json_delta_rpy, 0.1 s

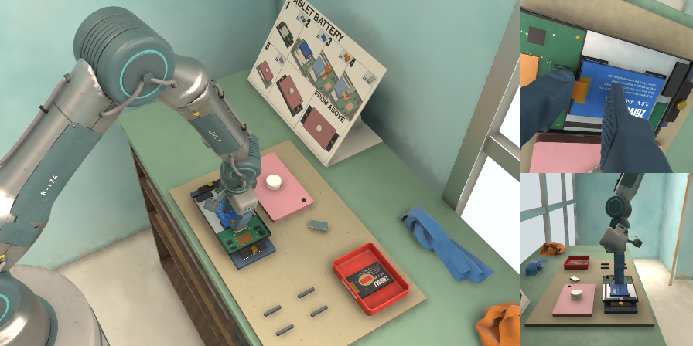R 552 -57 865, 10 25 -96, 37 89 26, 31. Base. Camera -26 -591 1885, 52 40 -75, 61 -80 -1

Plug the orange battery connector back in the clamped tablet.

{"arm": {"position": {"x": 3.6, "y": -6.1, "z": 7.2}, "rotation": {"roll": -0.3, "pitch": -0.1, "yaw": 1.8}}}
